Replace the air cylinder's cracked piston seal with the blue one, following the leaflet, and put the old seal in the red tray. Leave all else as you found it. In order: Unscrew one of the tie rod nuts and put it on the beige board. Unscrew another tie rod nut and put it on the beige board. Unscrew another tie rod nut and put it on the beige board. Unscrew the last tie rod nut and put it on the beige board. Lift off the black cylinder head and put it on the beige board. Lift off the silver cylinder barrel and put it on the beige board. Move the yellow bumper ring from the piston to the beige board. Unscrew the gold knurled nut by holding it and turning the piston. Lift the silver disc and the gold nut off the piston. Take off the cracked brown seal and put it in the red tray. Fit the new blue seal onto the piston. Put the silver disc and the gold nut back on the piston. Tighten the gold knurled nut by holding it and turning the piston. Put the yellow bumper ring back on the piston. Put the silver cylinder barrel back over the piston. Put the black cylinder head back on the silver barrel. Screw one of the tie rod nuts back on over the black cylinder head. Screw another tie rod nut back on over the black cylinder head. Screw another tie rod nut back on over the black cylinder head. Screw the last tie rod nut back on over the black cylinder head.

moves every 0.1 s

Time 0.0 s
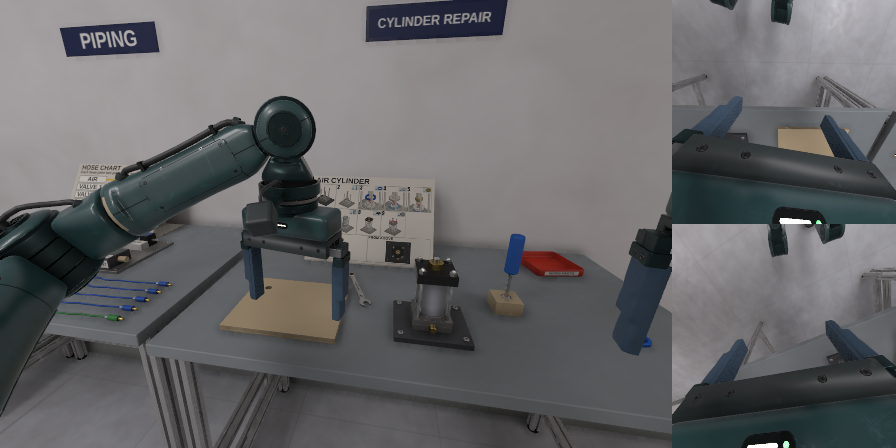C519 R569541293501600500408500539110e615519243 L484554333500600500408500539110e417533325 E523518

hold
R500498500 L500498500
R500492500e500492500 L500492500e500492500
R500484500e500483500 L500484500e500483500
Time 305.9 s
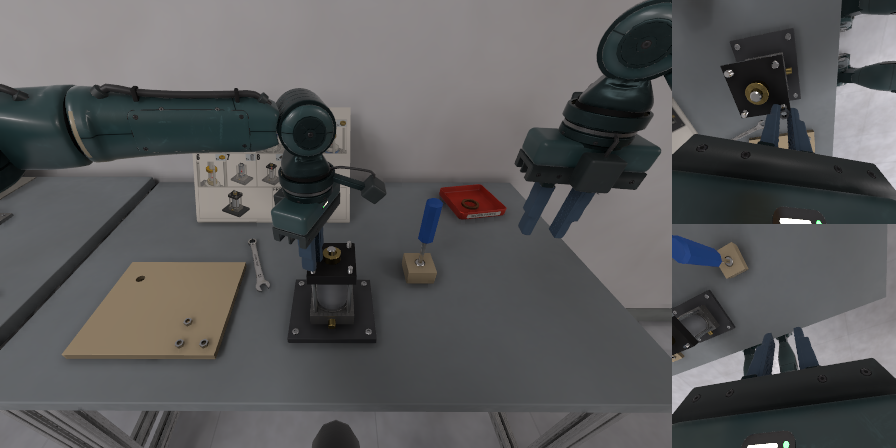C538 R566562326500600499598500482028e617531277 L488583332500600500461500408012e418522307 E500538

hold
hold
hold
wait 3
L500501500
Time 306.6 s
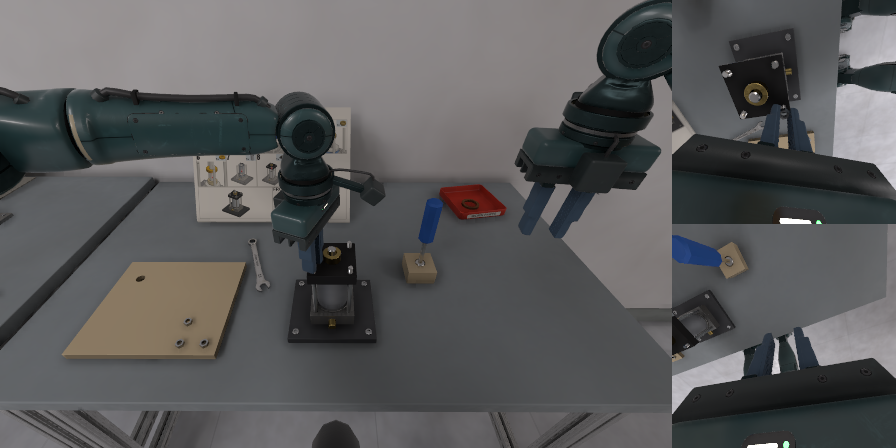C538 R566562326500600499598500482028e618531277 L488583331500600500460500408012e417523307 E500538

hold
hold
hold
L501502501
L501503502
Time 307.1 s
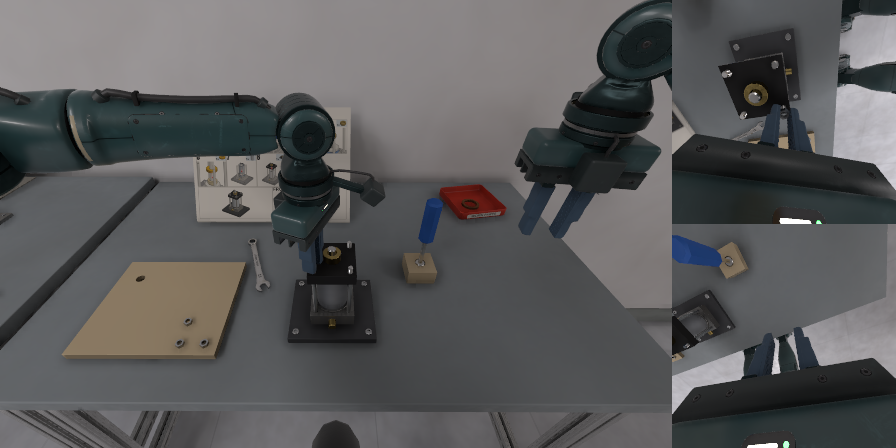C538 R566562326500600499598500482028e618531277 L488584332500600500460500408012e417523307 E500538

L501504501
L500504500
L500504499
L500505499
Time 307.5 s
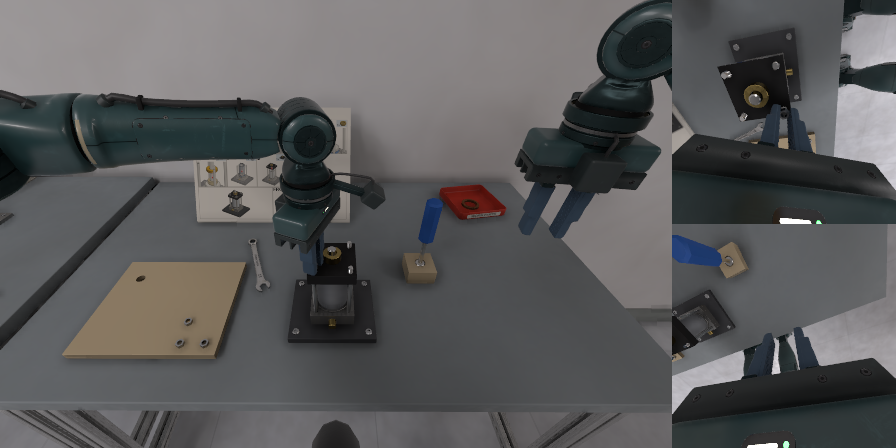C538 R566562326500600500598500482028e618531277 L488585332500600500460500408012e418524307 E500538

hold
hold
hold
L501501500
L501502500500504500500
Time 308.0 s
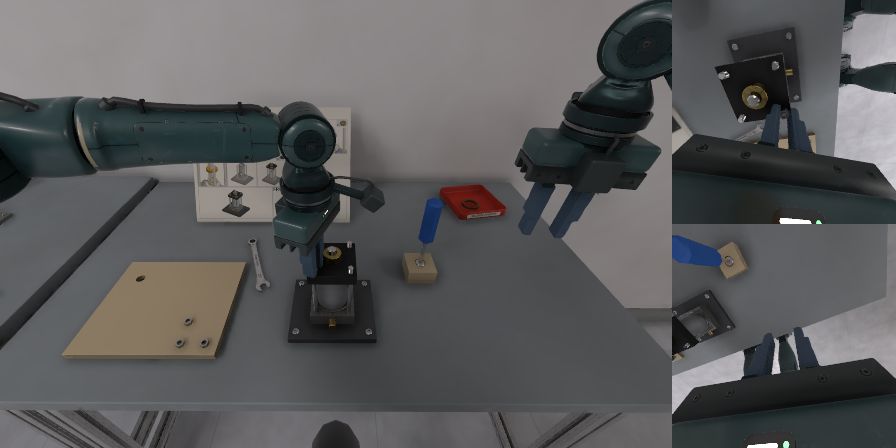C538 R566562326500600499598500482028e618531277 L488586332500600500460500408012e418524307 E500538

L501501500500525500500e500500500
L501501500500547500500
L501501500500560500500
L501501501500563500500e499507501
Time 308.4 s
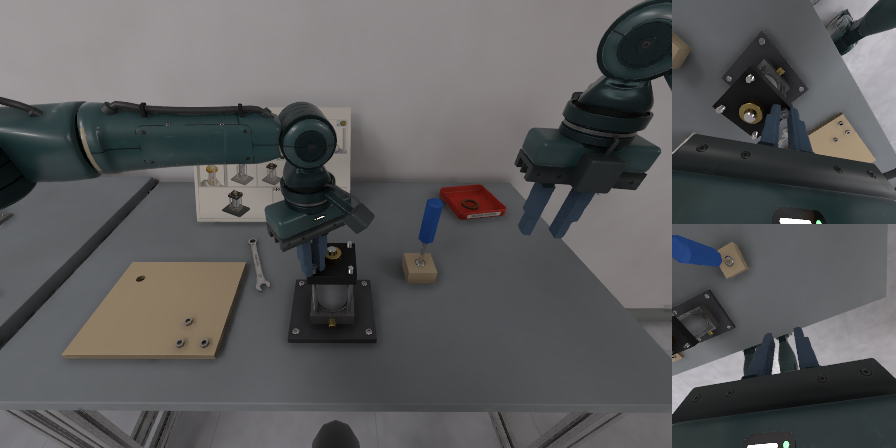C538 R566562326500600499598500482028e618531277 L488586332500600500412500452012e418526307 E500538

L501501501500563499500
L501501501500563499500
L501501501500564500500e500505501
L501501501500564500500
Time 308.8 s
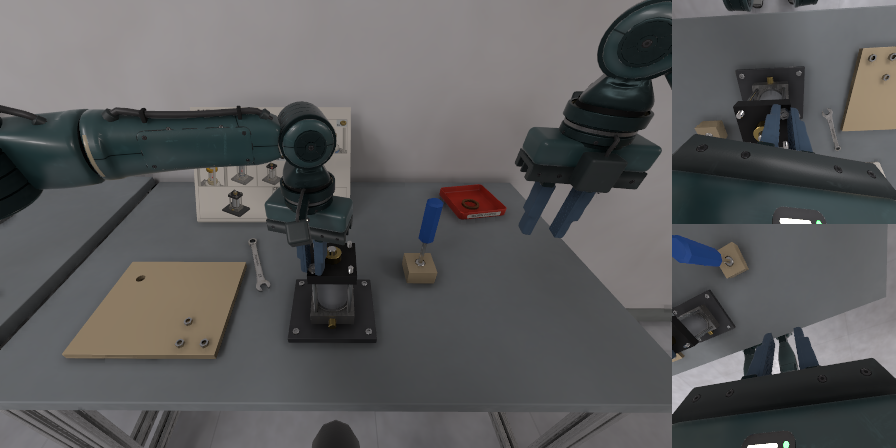C538 R566562326500600500598500482028e618531277 L488586332500600500408500539012e417528308 E500538

L501501500500563500500
L501501500500564499500e498504500
L500501500500563499500
L500500500500563500500
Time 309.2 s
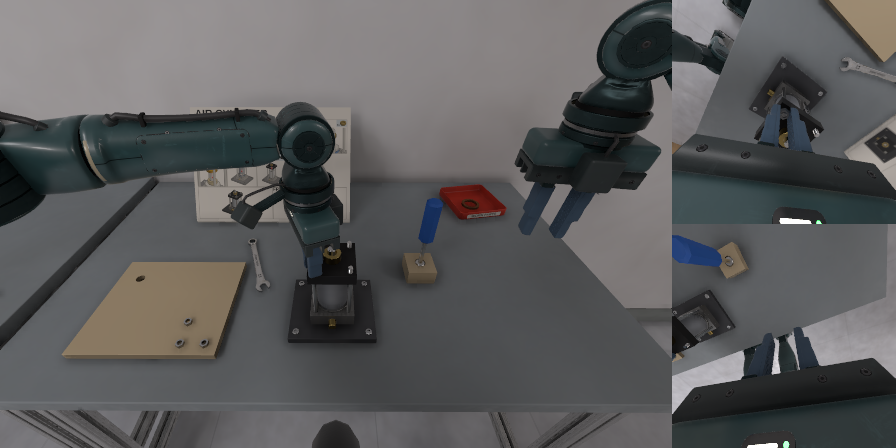C538 R566562326500600499598500482028e618531277 L488586332500600500473500596012e417530308 E500538

L500500500500563500500
L500500500500563500500e498505500
L500500500500562500500
L500500500500563500500e499502500
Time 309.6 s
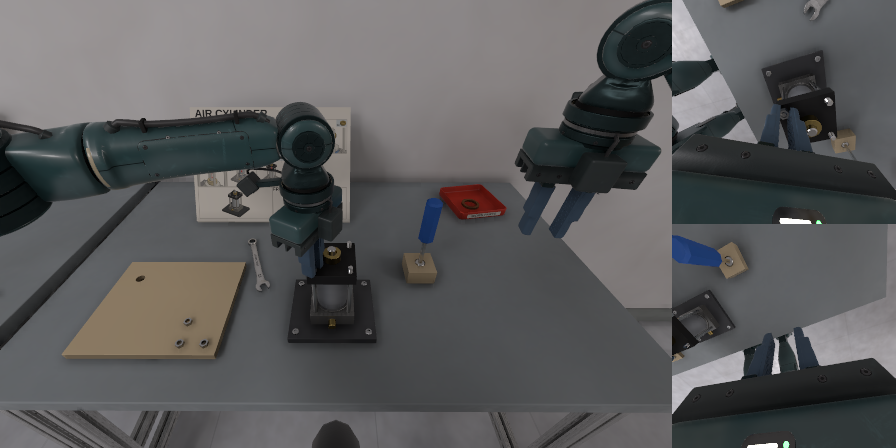C538 R566562326500600499598500482028e618531277 L488586332500600500559500581012e417532308 E500538

L500500500500563500500
L500500500500562500500
L500500500500562500500e499504500
L500500500500562500500
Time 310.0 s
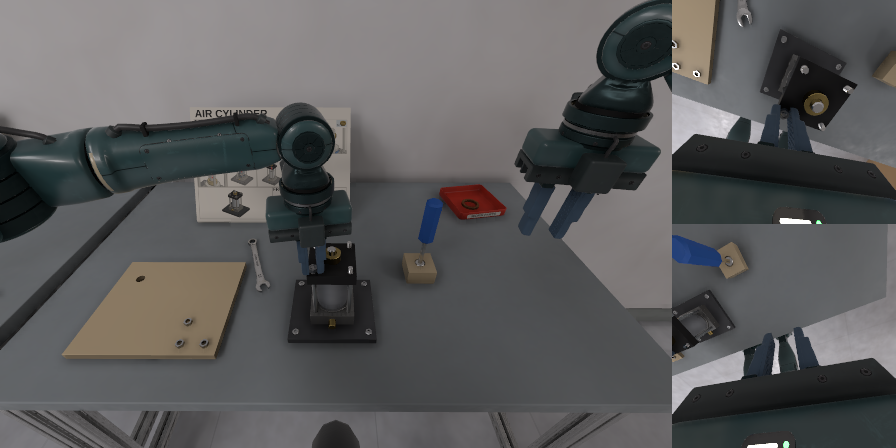C538 R566562326500600499598500482028e618531277 L488586332500600500600500505012e417534308 E500538

L500500499500563500500e500501500
L500500499500562500500
L500500499500552500500
L500500500500540500500
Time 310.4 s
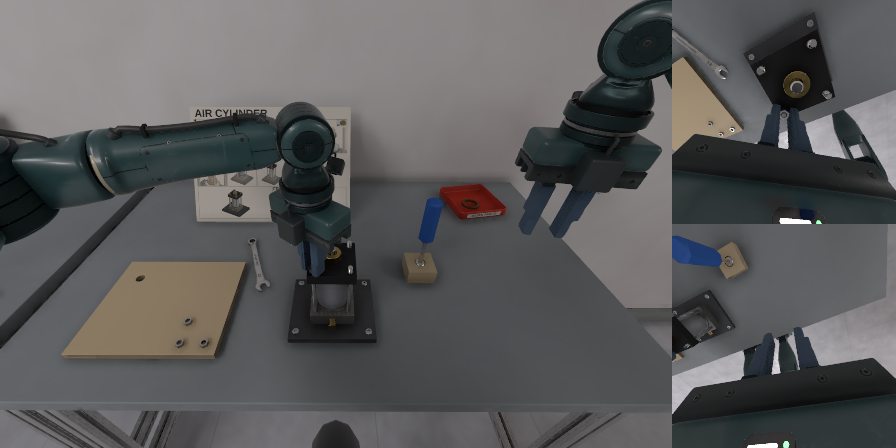C538 R566562326500600499598500482028e618531277 L488586332500600500573500432012e417535308 E500538

L500500500499525500500
L500500500500512500514
L500500500500504500508
L500500500500501500500
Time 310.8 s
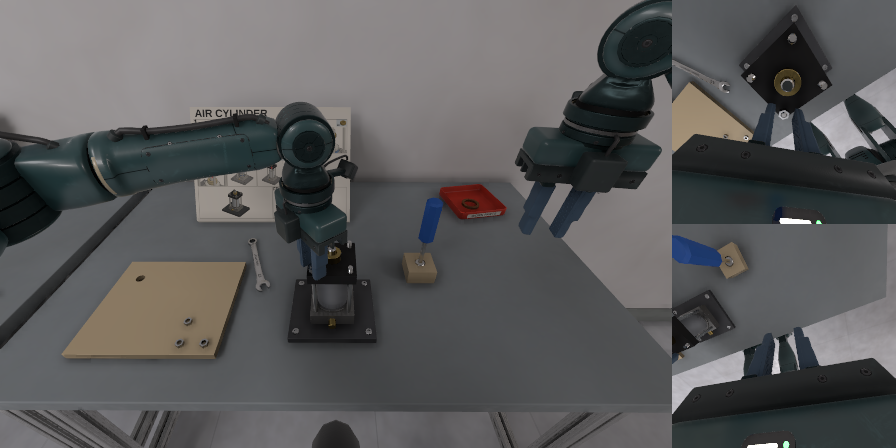C538 R566562326500600499598500482028e618531277 L488586332500600500560500420020e417536309 E500538

hold
L500500500500496500500
L500500500500475500500e501495500
L500500500500452500500
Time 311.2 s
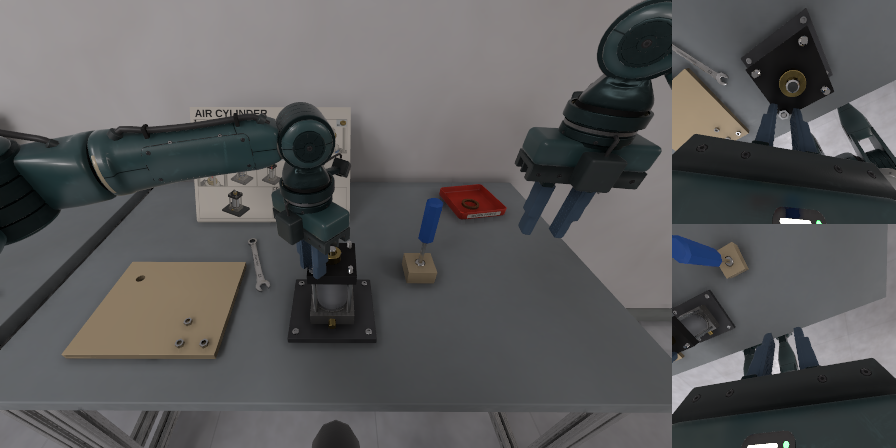C538 R566562326500600499598500482028e618531277 L488586332500600500577500436020e417535308 E500538

L500499500500440500500
L500500500500438500500e501496500
L500500500500438500500
L501500500500438500500
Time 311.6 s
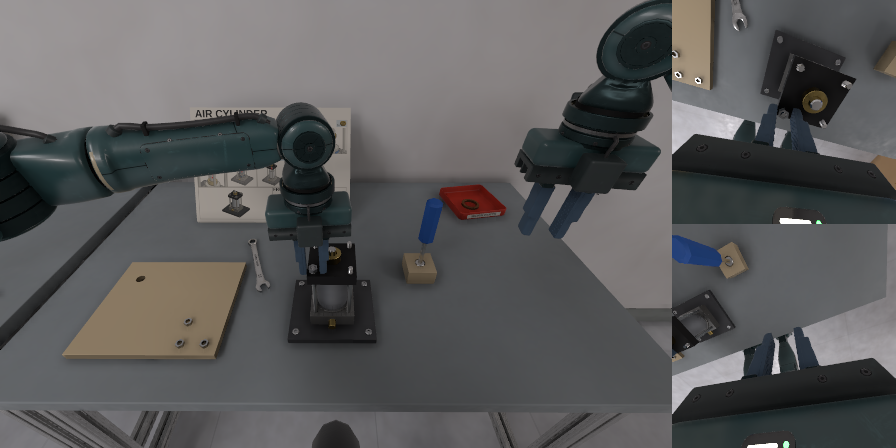C538 R566562326500600499598500482028e618531277 L488586332500600500598500519020e417534308 E500538

L500500500500437500500e501497500
L500500500500437500500
L499500500500438500500e499494499
L499500499500438500500
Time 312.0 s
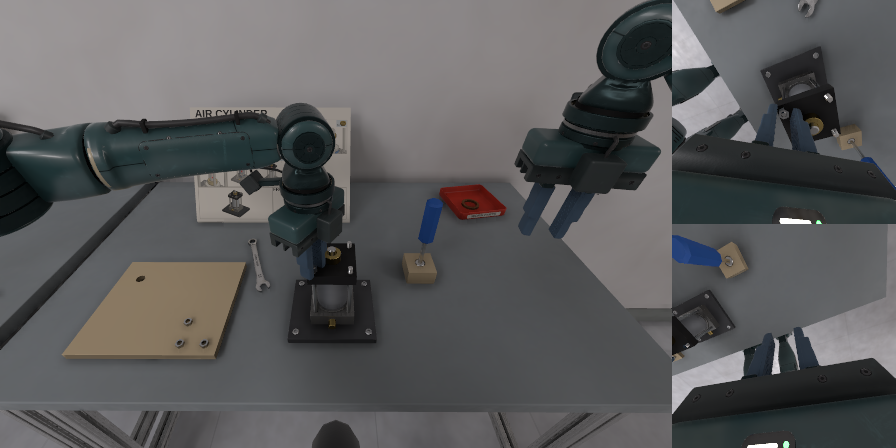C538 R566562326500600499598500482028e618531277 L488586332500600500546500589020e417533308 E500538

L500499500500437500500
L501500500500437500500e502495500
L501500500500437500500
L500500499500438500500
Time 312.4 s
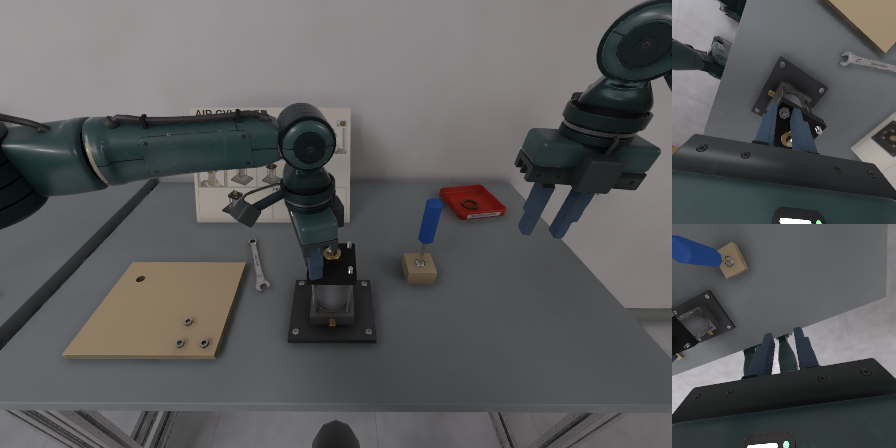C538 R566562326500600499598500482028e618531277 L488586331500600500459500591020e417531308 E500538

L500500499500437500500e500494499
L499500500500437500500
L500500501500437500500
L500500501500437500500e500494499
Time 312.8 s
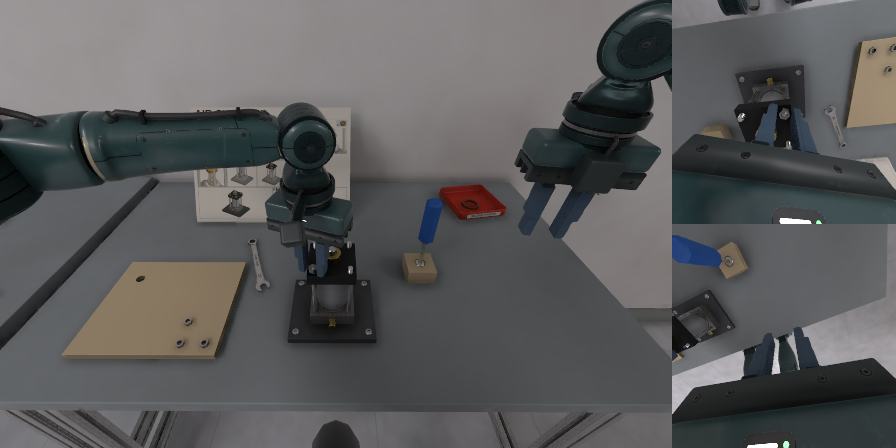C538 R566562326500600499598500482028e618531277 L488586331500600500403500525020e417529308 E500538

L500500500500438500500
L500499500500437500500
L500500500500437499500e501494499
L500500500500439500500
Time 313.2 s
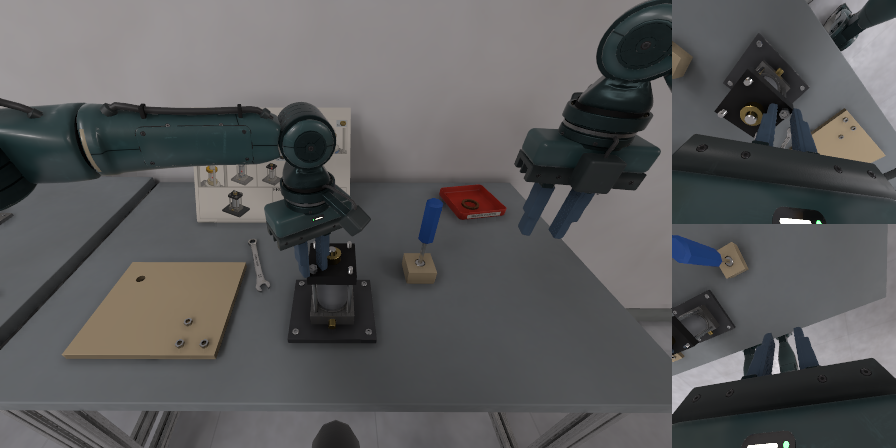C538 R566562326500600499598500482028e618531277 L488586332500600500420500440020e417526307 E500538

L500500500500448500500
L501500500500460500500
L500500500500475500500
L500500500500488500480
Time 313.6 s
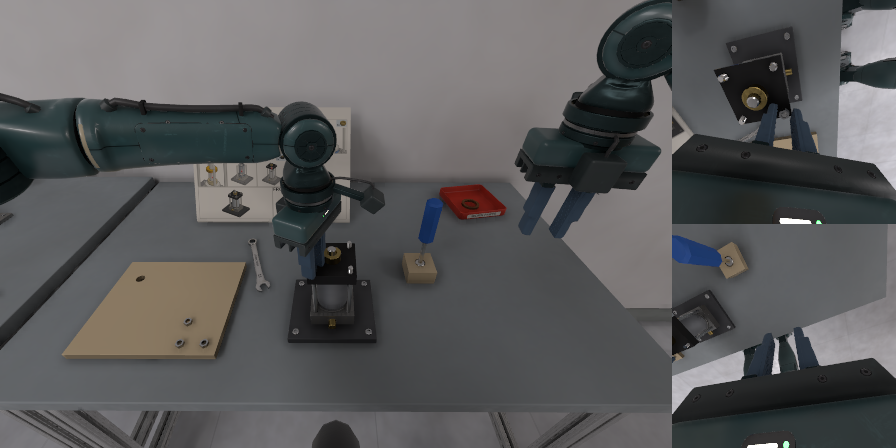C538 R566562326500600499598500482028e618531277 L488586332500600500459500409020e418525307 E500538

hold
L500500500500499500500
hold
hold
hold
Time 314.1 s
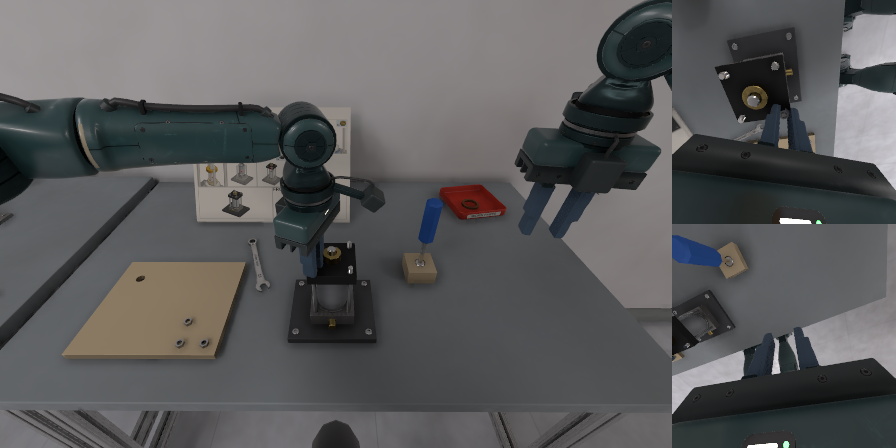C538 R566562326500600499598500482028e618531277 L488586332500600500461500408012e418525307 E500538

L500500500500525500500e500500500
L499500500500550500500
L499500500500561500500e497504500
L499500500500562500500
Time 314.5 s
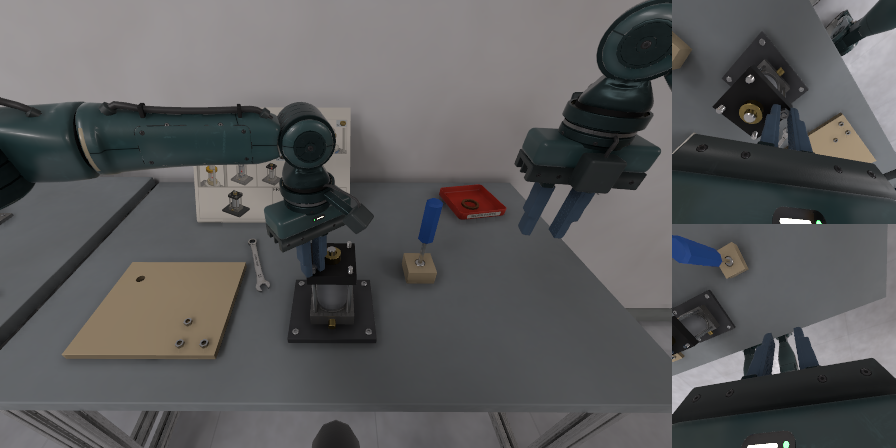C538 R566562326500600499598500482028e617531277 L488586331500600500412500452012e417526307 E500538

L500500500500563500500
L500500500500563500500e499507501
L500500500500563500500
L500500500500563500500e498504500
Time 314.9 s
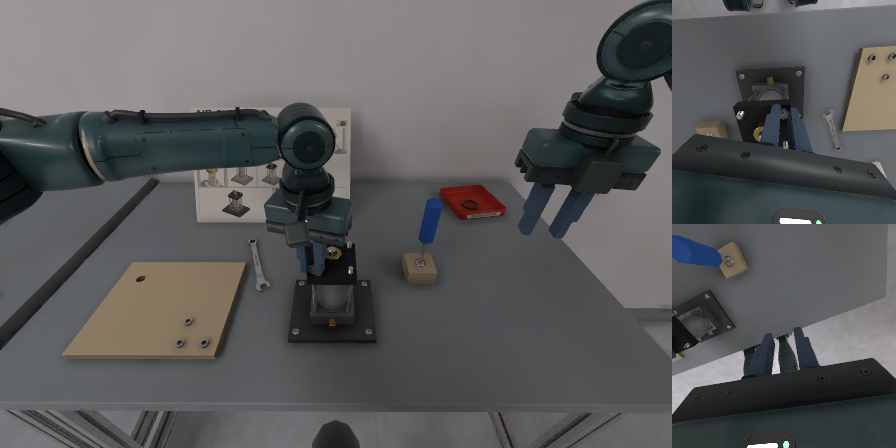C538 R566562326500600499598500482028e618531277 L488586331500600500408500539012e417529308 E500538

L500500500500563500500
L501500500500563500500
L501500500500562500500e501505501
L501500500500562500500
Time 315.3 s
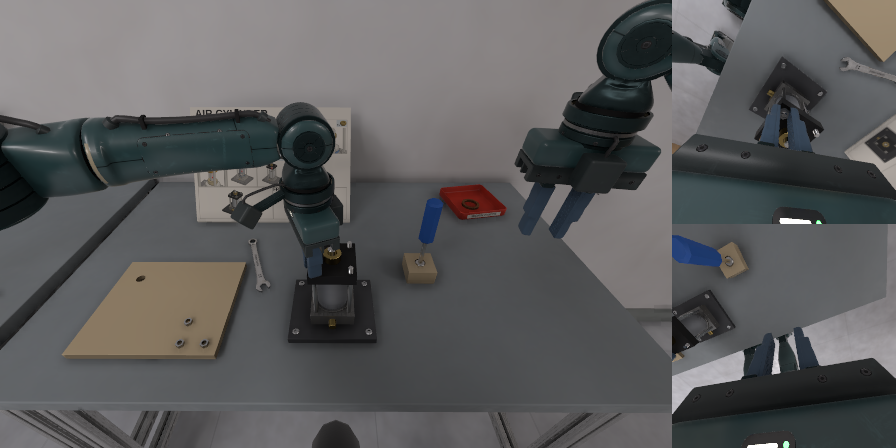C538 R566562326500600499598500482028e618531277 L488586332500600500474500596012e417531308 E500538

L501500500500562500500e499502500
L501500499500563499500
L501501499500563499500
L501501499500563500500e499503500
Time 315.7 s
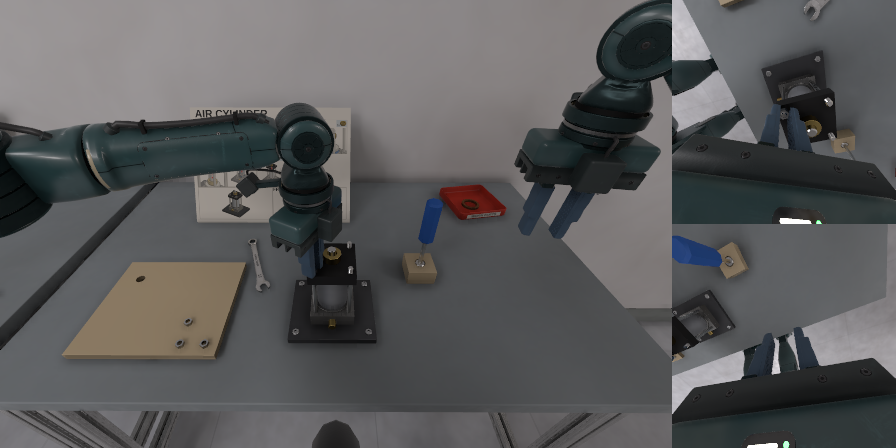C538 R566562326500600499598500482028e618531277 L488586332500600500558500581012e416533308 E500538

L501501499500563500500
L501501499500564500500
L501501499500563500500
L500501498500563500500e500501500
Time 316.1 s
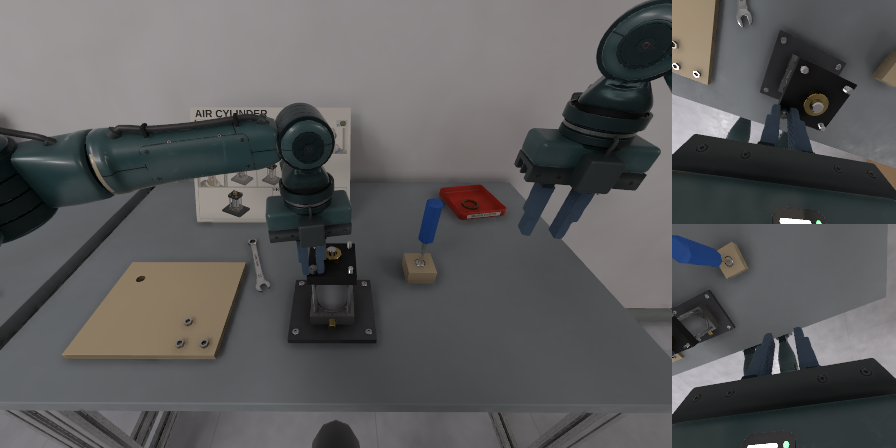C538 R566562326500600499598500482028e618531277 L488586332500600500600500505012e417535308 E500538

L500500498500563500500
L500500499499561500500
L499500499499552500500
L499500499500541500500
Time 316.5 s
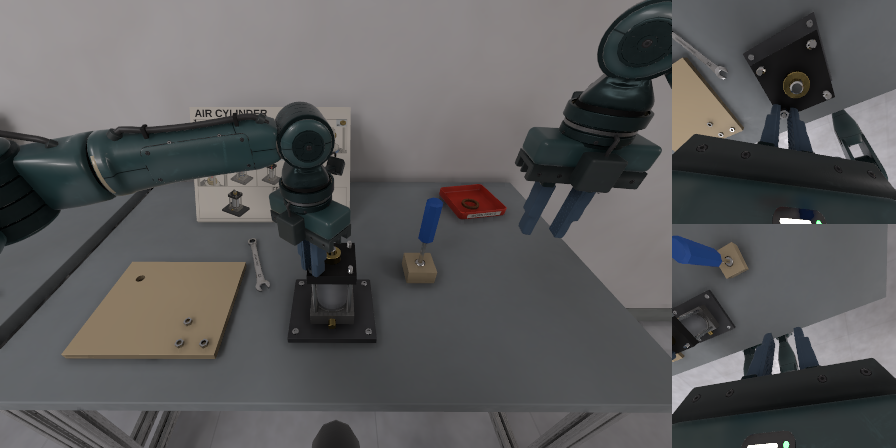C538 R566562326500600499598500482028e617531277 L488586332500600500573500431012e417535308 E500538

L499500499500525500500e500498500
L499500499500512501514
L499500500500504501508
hold
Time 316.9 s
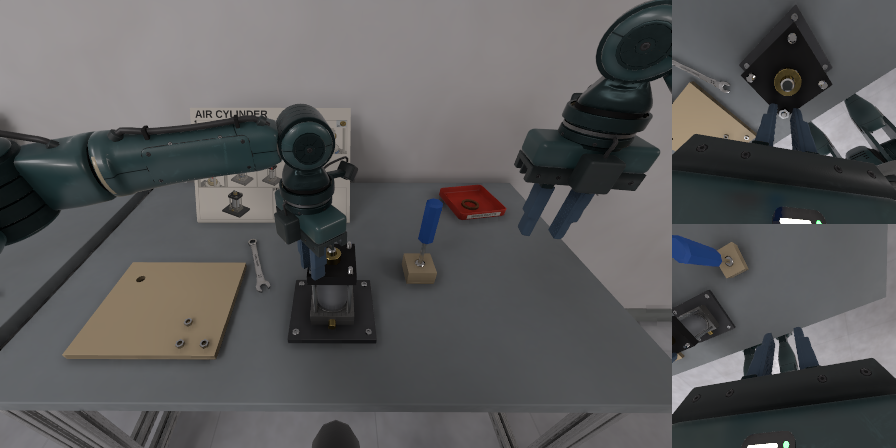C538 R566562326500600499598500482028e618531277 L488586332500600500560500420020e417535309 E500538

hold
L500500500500496500500
L500500500500475500500
L500500500500452500500
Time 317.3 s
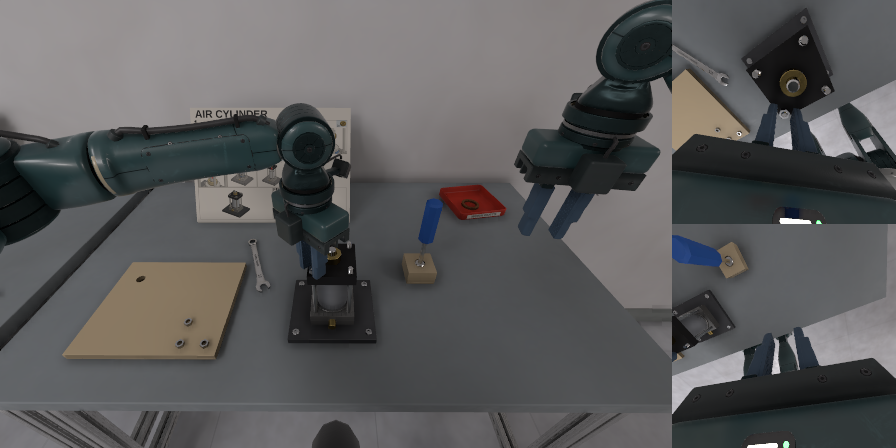C538 R566562326500600499598500482028e618531277 L488586332500600500577500436020e417535308 E500538

L500501500500439500500e501497500
L500500500500438500500
L500500500500437500500
L500500499500437500500e498496499
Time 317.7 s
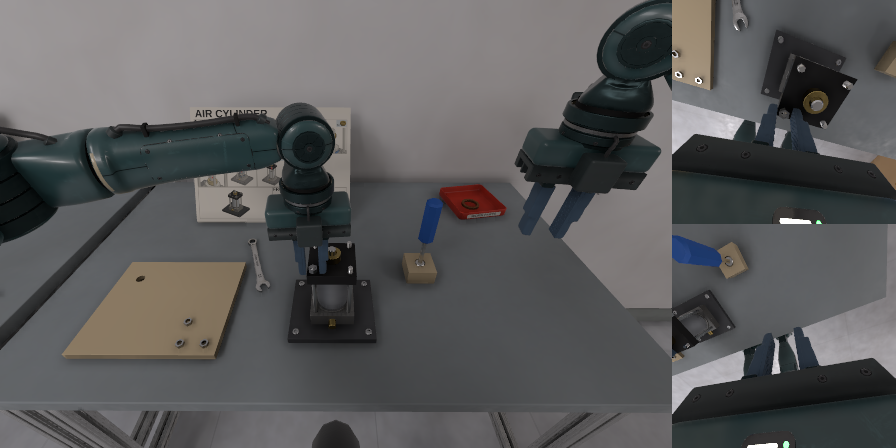C538 R566562326500600499598500482028e618531277 L488586332500600500598500519020e417534308 E500538

L500500499500437500500
L500500500500437500500
L500501500500437500500e499495499
L500500500500438500500
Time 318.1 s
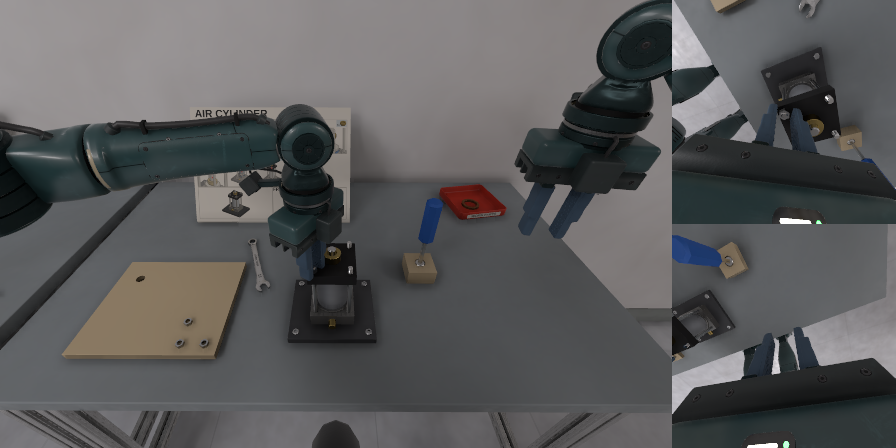C538 R566562326500600499598500482028e618531277 L488586332500600500546500589020e417533308 E500538

L500499500500438500500
L500500500500438500500
L500500500500437500500e499495499
L500500500500437500500
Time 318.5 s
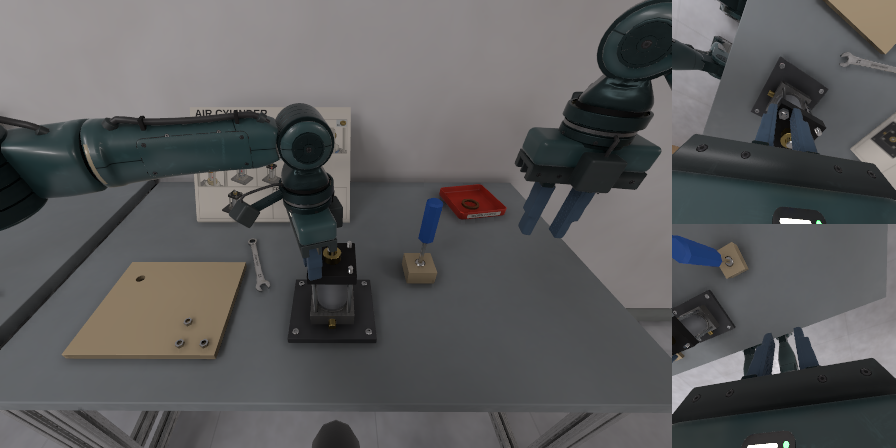C538 R566562326500600499598500482028e618531277 L488586332500600500459500591020e416531308 E500538

L500499500500438500500e500493499
L501500500500438500500
L501500500500438500500
L500500500500437500500e500494499
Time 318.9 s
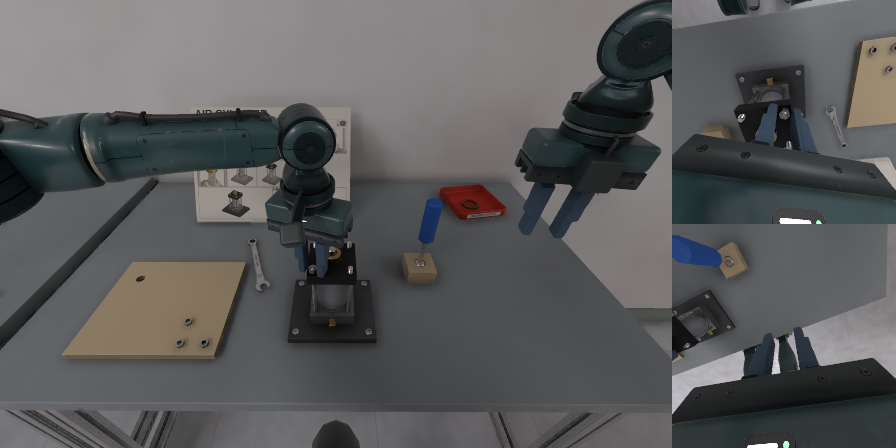C538 R566562326500600499598500482028e618531277 L488586331500600500403500525020e417529308 E500538

L499499500500438500500
L500500500500437500500
L501500500500437500500e501493499
L500500500500439500500
